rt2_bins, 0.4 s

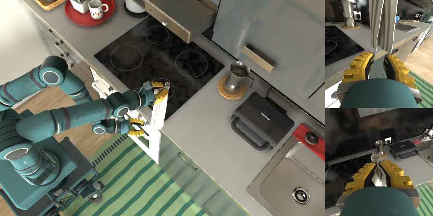R 580 -345 1283, 92 -20 -34, -21 -98 1, 0. L 506 -297 953, 70 -70 -14, -71 -70 -7, 23. Camera 170 -710 2226, 34 30 -89, 71 -71 3

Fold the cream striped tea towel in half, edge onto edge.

0 128 128 128 128 128 128 255 128 128 128 128 128 128 193
